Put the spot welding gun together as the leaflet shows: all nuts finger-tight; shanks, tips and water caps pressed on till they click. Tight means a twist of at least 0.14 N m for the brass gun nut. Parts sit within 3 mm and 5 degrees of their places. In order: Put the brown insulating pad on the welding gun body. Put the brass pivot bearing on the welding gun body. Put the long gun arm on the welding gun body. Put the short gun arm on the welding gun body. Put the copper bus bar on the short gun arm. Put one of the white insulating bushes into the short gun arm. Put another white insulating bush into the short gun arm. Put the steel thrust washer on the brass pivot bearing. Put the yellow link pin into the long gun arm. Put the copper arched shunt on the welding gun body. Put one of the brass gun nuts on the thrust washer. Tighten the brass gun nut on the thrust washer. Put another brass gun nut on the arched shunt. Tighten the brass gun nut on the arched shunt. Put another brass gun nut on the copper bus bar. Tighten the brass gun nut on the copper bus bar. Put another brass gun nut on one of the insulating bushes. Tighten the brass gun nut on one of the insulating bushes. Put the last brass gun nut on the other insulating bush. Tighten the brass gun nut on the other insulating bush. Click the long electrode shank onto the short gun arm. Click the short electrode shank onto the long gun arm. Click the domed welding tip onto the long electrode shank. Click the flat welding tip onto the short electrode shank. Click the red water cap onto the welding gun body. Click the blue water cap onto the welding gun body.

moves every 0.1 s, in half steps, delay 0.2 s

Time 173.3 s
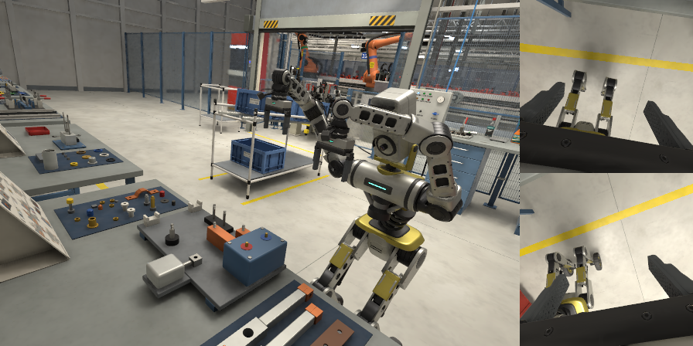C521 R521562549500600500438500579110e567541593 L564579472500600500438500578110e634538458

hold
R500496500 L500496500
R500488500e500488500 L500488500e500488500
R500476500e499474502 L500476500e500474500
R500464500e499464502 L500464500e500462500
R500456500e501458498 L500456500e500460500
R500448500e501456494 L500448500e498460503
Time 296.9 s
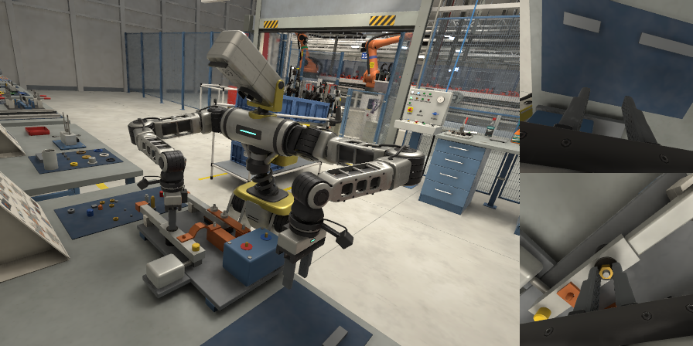C521 R441627449500600500489500599018e398568507 L529610378500600500429500430046e591549414

R500500500500618500500
R500500500500616500500
R500500500500616500500
R500500500500618500500e501506498
R500500500500618500500
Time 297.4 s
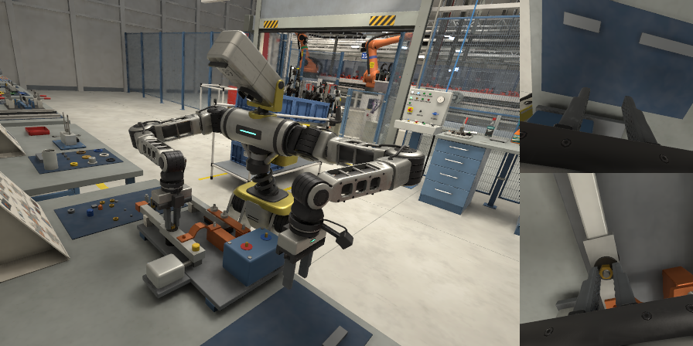C521 R441627449500600500585500553018e399572507 L529610378500600500429500430046e591549414

R500500500500618500500
R500500500500616500500
R500500500500616500500
R500500500500618500500
R500500500500618500500
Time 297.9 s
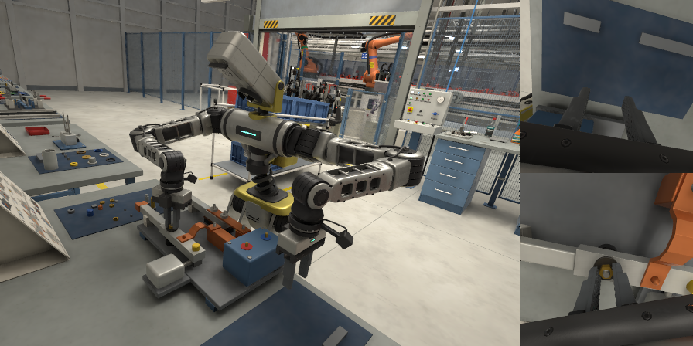C521 R441627449500600500584500446018e399575508 L529610378500600500429500430046e591549414

R500500500500616500500
R500500500500616500500
R500500500500618500500
R500500500500610500500
R500500500500568500500
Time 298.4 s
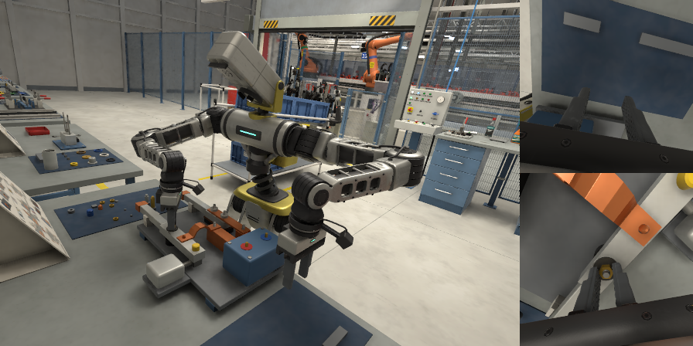C521 R441627449500600500476500403018e401580508 L529610378500600500429500430046e591549414

hold
hold
R500500500500500500500
hold
R500500500500494500510
R500500500500468500505
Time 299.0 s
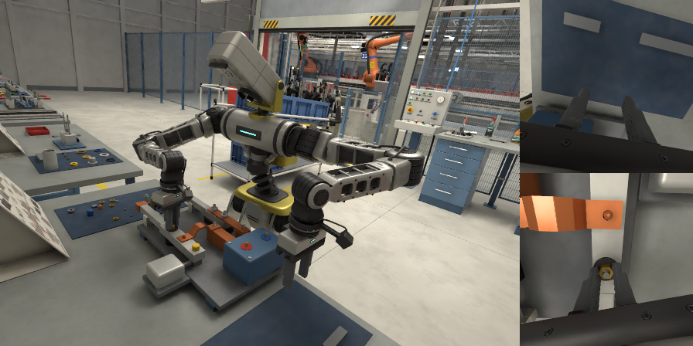C521 R441627449500600500449500414018e401582509 L529610378500600500429500430046e591549414

R500500500500438500500
R500500500500414500500
R500500500500398500500
R500500500500390500500
R500500500500388500500
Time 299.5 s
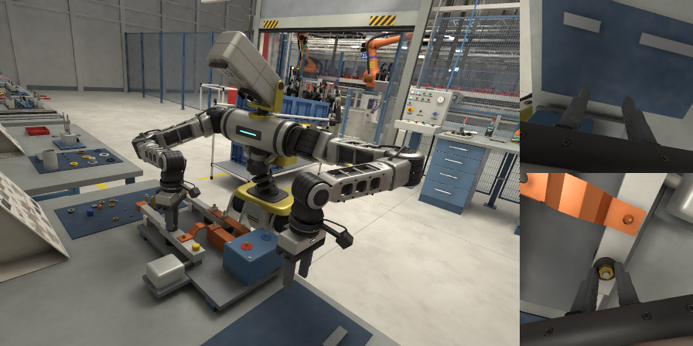C521 R441627449500600500499500400023e400579508 L529610378500600500429500430046e591549414

R500500500500390500500
R500500500500390500500
R500500500500390500500
R500500500500390500500
R500500500501388498500
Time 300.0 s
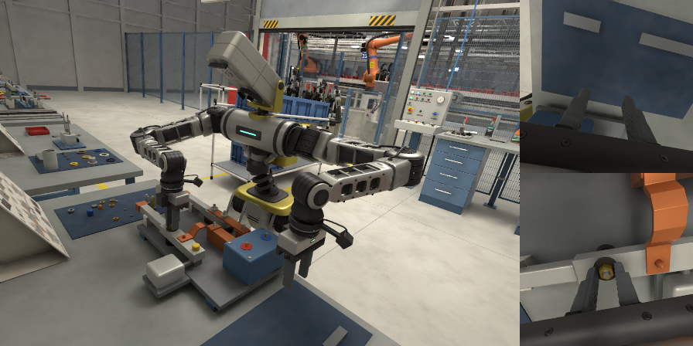C521 R441627449500600500592500460023e399574508 L529610378500600500429500430046e591549414

R500500500501388498500
R500500500498390499500
R500500500498390499500
R500498500500390500500
R500500500500390500500
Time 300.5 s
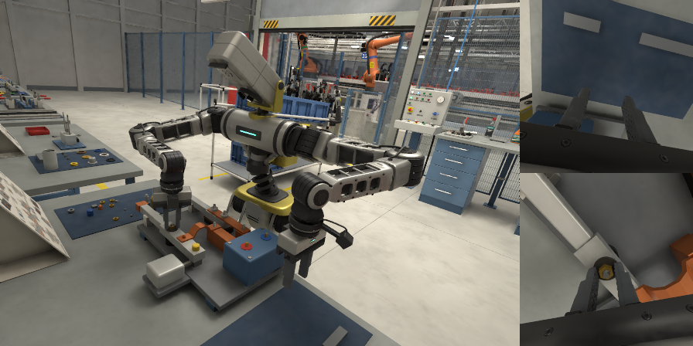C521 R441627449501600500585500552023e398571507 L529610378500600500429500430046e591549414

R500500500500388500500
R500500500500388500500
R500500500500390500500
R500500500500390500500
R500500500500390500500
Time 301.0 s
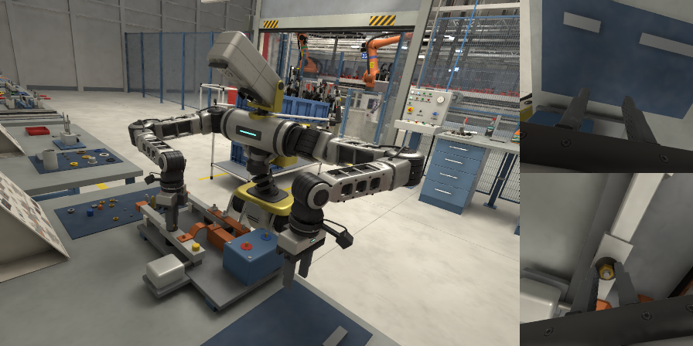C521 R441627449500600500495500600023e398567507 L529610378500600500429500430046e591549414

R500500500500402500477
R500500500500468500500
R500500500500540500500
R500500500500584500500
R500500500500604500500
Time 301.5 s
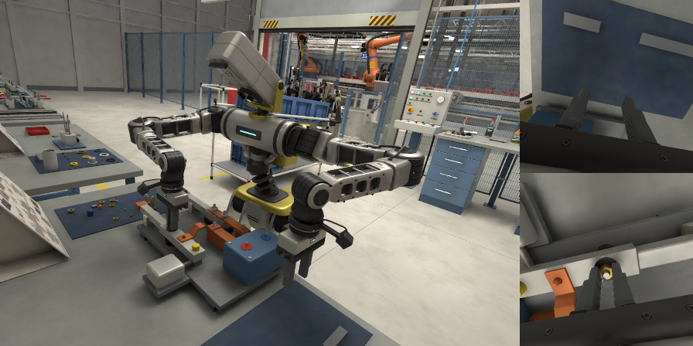C521 R441627449500600500437500577016e398566507 L529610378500600500429500430046e591549414

R500500500500610500500
R500500500500612500500
R500500500500612500500e499506504
R500500500500610500500
R500500500500610500500
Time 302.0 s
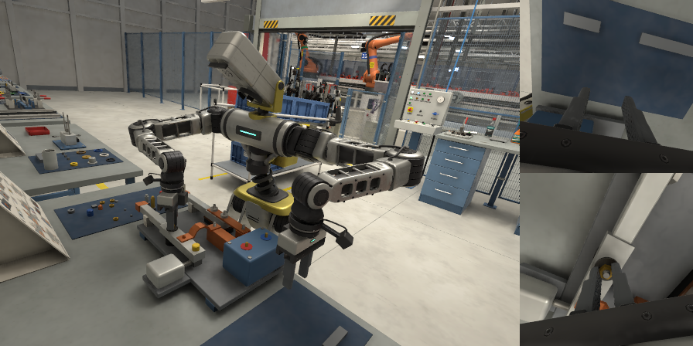C521 R441627449500600500531500595016e398569507 L529610378500600500429500430046e591549414

R500500500500610500500
R500500500500610500500
R500500500500612500500
R500500500500612500500
R500500500500610500500
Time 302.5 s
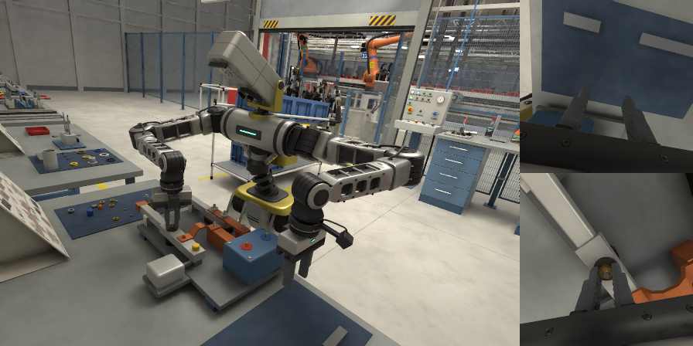C521 R441627449500600500598500520016e399572508 L529610378500600500429500430046e591549414

R500500500500610500500
R500500500500610500500
R500500500500610500500
R500500500500612500500
R500500500500612500500
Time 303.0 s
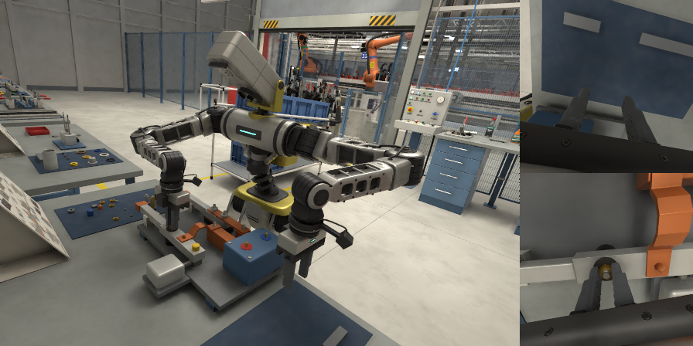C521 R441627449500600500565500424016e400577508 L529610378500600500429500430046e591549414

R500500500500610500500
R500500500500610500500e503508500
R500500500500604500500
R500500500500564500500
R500500500500522500500
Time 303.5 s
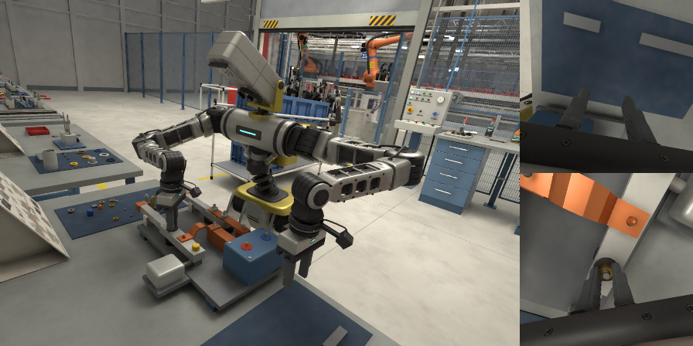C521 R441627449500600500457500410016e401581509 L529610378500600500429500430046e591549414

hold
hold
R500500500500502500510
R500500500500502500508
hold
